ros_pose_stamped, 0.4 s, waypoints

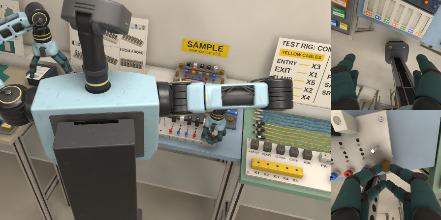R 248 -428 48, 0 0 -100, -49 -87 0, 10, tips 19 -13 130, 19 13 130, -19 5 130, -19 -5 130. L 362 203 341, 0 0 -100, 0 -100 0, 112, tips 19 66 131, 19 -66 131, -19 -66 131, -19 66 131. Base. Camera -620 -89 992, 75 -11 -66, -11 -99 4
right_pose: {position: {x: 0.2476, y: -0.4277, z: 0.0484}, orientation: {x: -0.967, y: 0.254, z: 0.000, w: 0.001}}
right_gripper: {position: 0.0100}
right_thumb: {thumb_x: 0.0186, thumb_y: -0.0127, thumb_z: 0.1298}
right_index: {index_x: 0.0186, index_y: 0.0134, index_z: 0.1302}
right_middle: {middle_x: -0.0186, middle_y: 0.0046, middle_z: 0.1299}
right_ring: {ring_x: -0.0186, ring_y: -0.0048, ring_z: 0.1301}
left_pose: {position: {x: 0.3619, y: 0.2032, z: 0.3409}, orientation: {x: -1.000, y: 0.000, z: 0.001, w: 0.001}}
left_gripper: {position: 0.1117}
left_thumb: {thumb_x: 0.0186, thumb_y: 0.0661, thumb_z: 0.1310}
left_index: {index_x: 0.0186, index_y: -0.0661, index_z: 0.1310}
left_middle: {middle_x: -0.0186, middle_y: -0.0661, middle_z: 0.1310}
left_ring: {ring_x: -0.0186, ring_y: 0.0661, ring_z: 0.1310}
base: {forward: 0.0000, left: 0.0000, turn_left: 0.000}

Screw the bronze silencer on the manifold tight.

right_pose: {position: {x: 0.2548, y: -0.4202, z: 0.0479}, orientation: {x: -0.862, y: 0.506, z: -0.003, w: 0.001}}
right_gripper: {position: 0.0000}
right_thumb: {thumb_x: 0.0191, thumb_y: 0.0115, thumb_z: 0.1165}
right_index: {index_x: 0.0186, index_y: -0.0217, index_z: 0.1067}
right_middle: {middle_x: -0.0186, middle_y: -0.0287, middle_z: 0.1037}
right_ring: {ring_x: -0.0186, ring_y: 0.0288, ring_z: 0.1038}
left_pose: {position: {x: 0.3617, y: 0.2036, z: 0.3411}, orientation: {x: -1.000, y: 0.000, z: 0.000, w: 0.000}}
